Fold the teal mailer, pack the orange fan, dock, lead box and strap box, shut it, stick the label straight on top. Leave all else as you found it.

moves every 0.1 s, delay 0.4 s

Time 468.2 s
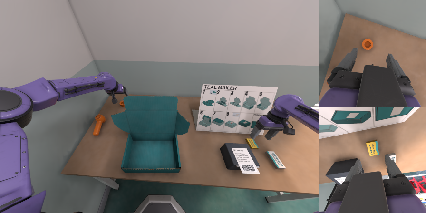C544 R635632324498598483600500494070e631567251 L429619401497583555600500506089e405546293 E501545

hold
hold
hold
L501500501
hold
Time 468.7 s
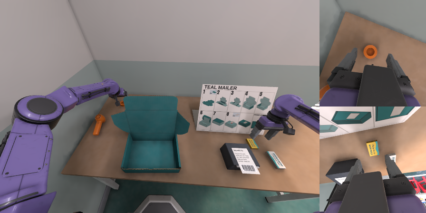C544 R635632324499598483600500494070e631567251 L425632409494583555599500511089e411558301 E501545

hold
R501513500 L498512503
R502526500500499500500 L496525506e503522506
R503538499 L495537509
R502541499 L495540511
R501538498 L496537510
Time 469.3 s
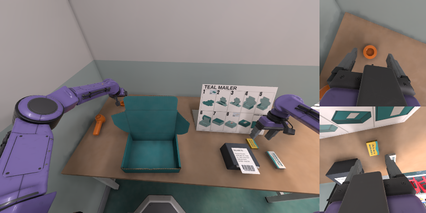C544 R635632324499598483600500494070e631567251 L425631409494583556599500511089e411558301 E501545

R501531497 L498530508
R500519498 L499519505
R500509499
hold
hold
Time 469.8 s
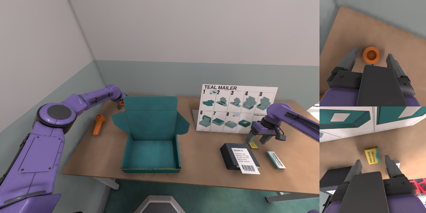C544 R636646324499598482600500495070e631569253 L423645412494583555599500511089e415569304 E501545

hold
R500500500500500500461 L500500500500500500461
L500500500
hold
hold
